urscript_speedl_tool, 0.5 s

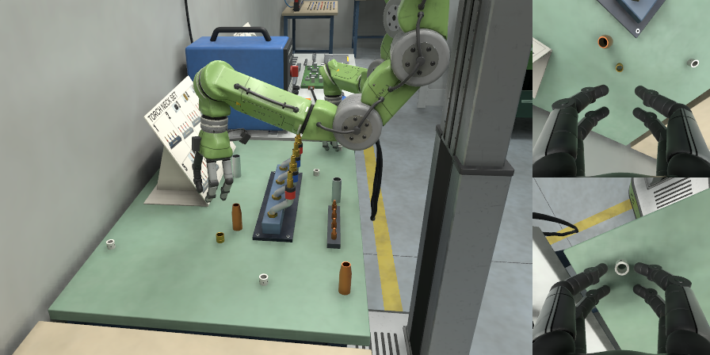R 226 636 1499, 6 100 -4, -46 0 -89, 36, tips 18 -26 147, 18 26 146, -18 26 147, -18 -25 146. L -141 504 933, -11 99 -7, 48 -1 -87, 36, tips 18 26 147, 18 -26 147, -18 -26 147, -18 26 147. Base. Camera 652, -1 45 89, 100 3 0

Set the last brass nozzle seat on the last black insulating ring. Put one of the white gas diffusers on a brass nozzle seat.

speedl(in_tool([0.001, 0.000, 0.000, 0.00, 0.00, 0.00]), a=5) # right
rq_move(183) # right
set_thumb([0.000, 0.000, 0.000]) # right
set_index([0.000, 0.000, 0.000]) # right
set_middle([0.000, 0.000, 0.000]) # right
set_ring([0.000, 0.000, 0.000]) # right
speedl(in_tool([0.008, -0.006, 0.141, -0.02, 0.00, -0.09]), a=5) # left
rq_move(183) # left
set_thumb([0.000, 0.000, 0.000]) # left
set_index([0.000, 0.000, 0.000]) # left
set_middle([0.000, 0.000, 0.000]) # left
set_ring([0.000, 0.000, 0.000]) # left
set_base([0.000, 0.000, 0.000])
